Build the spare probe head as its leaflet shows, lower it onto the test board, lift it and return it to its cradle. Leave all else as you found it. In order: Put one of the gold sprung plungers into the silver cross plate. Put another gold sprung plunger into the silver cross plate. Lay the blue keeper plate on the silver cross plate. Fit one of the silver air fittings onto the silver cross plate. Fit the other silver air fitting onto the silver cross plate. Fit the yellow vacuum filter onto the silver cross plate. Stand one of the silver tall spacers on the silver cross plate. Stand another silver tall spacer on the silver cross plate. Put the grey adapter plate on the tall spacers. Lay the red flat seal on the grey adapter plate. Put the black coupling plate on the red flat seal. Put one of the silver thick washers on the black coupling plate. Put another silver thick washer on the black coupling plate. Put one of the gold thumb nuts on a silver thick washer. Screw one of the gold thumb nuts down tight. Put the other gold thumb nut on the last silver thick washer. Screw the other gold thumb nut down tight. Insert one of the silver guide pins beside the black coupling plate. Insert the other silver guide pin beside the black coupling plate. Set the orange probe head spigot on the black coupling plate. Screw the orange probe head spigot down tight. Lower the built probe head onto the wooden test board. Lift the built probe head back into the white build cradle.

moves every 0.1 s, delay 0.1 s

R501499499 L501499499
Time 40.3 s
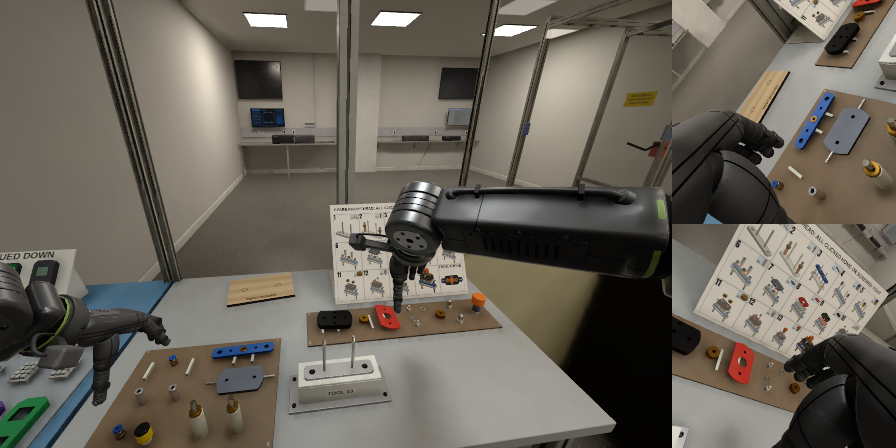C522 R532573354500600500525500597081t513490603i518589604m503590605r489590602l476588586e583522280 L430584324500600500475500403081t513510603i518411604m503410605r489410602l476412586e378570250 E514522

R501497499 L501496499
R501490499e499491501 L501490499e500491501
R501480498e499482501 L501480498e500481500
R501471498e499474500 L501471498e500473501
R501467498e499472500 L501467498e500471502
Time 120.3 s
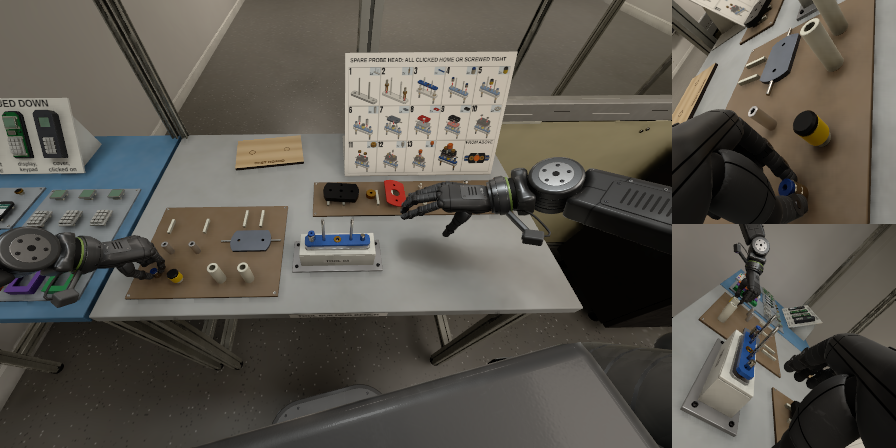C554 R548606330458591507411458516081t513490603i518589604m503590605r489590602l476588586e629556268 L408631316499600500427500432003t513473604i514451605m506463554r492467550l483468545e375553237 E487553

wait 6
L500494499e500496502
L501489499
L503481495
L506476490
L514468486
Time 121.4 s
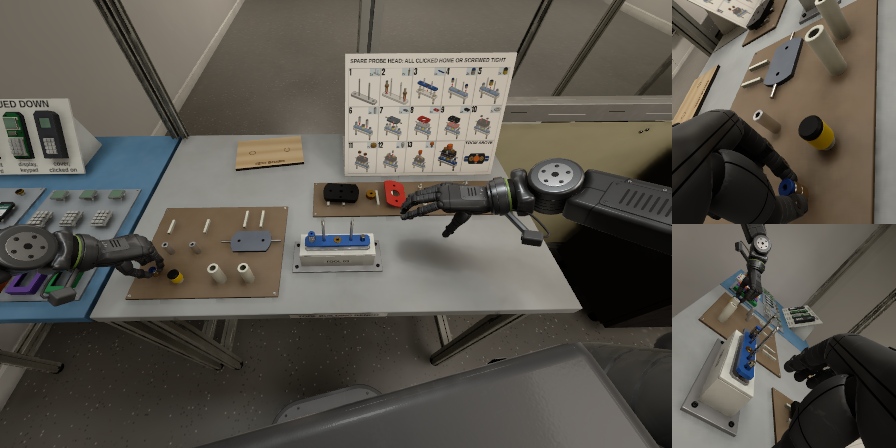C554 R548607330458591507411458516081t513490603i518589604m503590605r489590602l476588586e629556268 L408629316499600500427500432003t513473604i514451605m506463554r492467550l483468545e375552237 E487553

L523463485
L536461486
L546461488
L556463491
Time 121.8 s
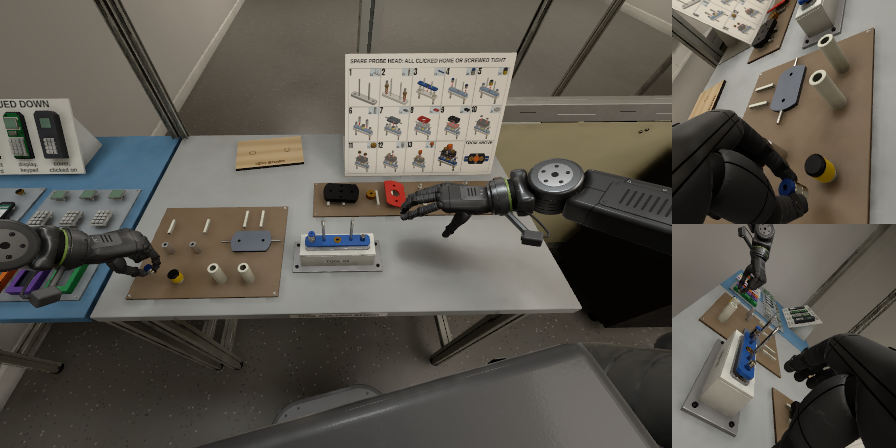C554 R548606330458591507411458516081t513490603i518589604m503590605r489590602l476588586e629556268 L416616312499600501427500432003t513473604i514451605m506463554r492467550l483468545e375550230 E487553

L561466494e503484519
L565470497
L567474498
L569477500
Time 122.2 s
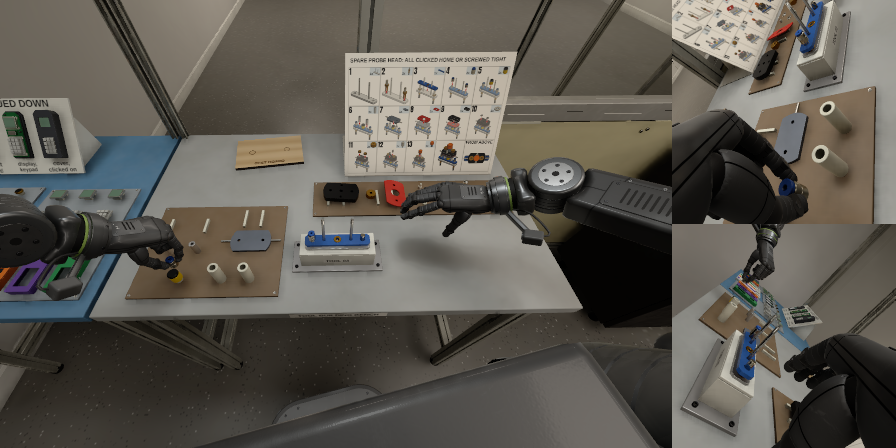C554 R548606330458591507411458516081t513490603i518589604m503590605r489590602l476588586e629556268 L433606310499600500427499432003t513473604i514451605m506463554r492467550l483468545e375546235 E487553

L570480501
L570483504
L570485505e530476562
L571488506e537478564
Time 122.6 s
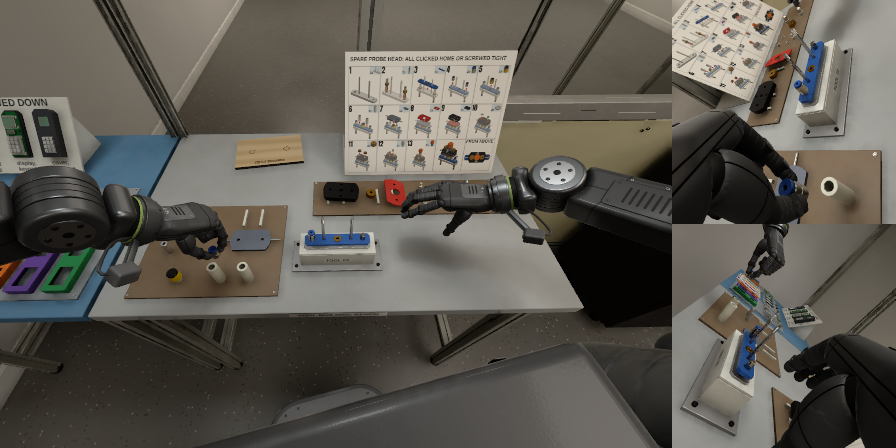C554 R548605330458591507411458516081t513490603i518589604m503590605r489590602l476588586e629556268 L455599311498600500427499432003t513473604i514451605m506463554r492467550l483468545e380538251 E487553

L571490508e545481564
L571493509e548487561
L571496511e554492558
L570499513e558497554
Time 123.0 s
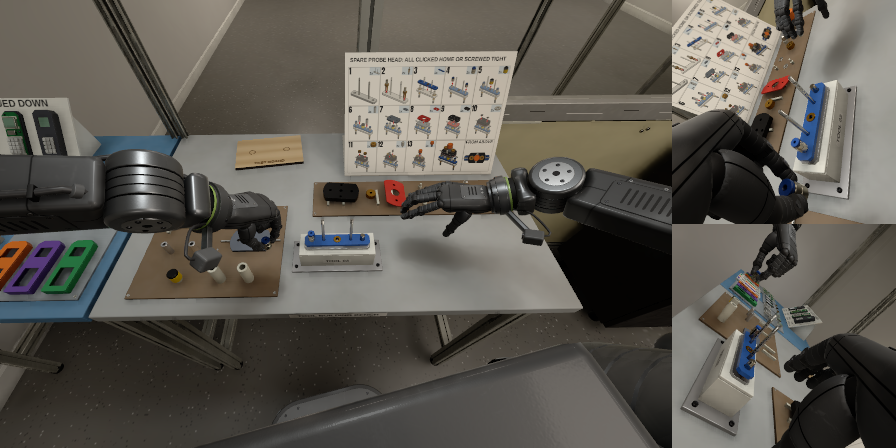C554 R548606330458591507411458516081t513490603i518589604m503590605r489590602l476588586e628556267 L480595314498600500427499432003t513473604i514451605m506463554r492467550l483468545e397531276 E487553

L569503515e562502550
L567508518e561507544
L563513521e560512538
L553519522
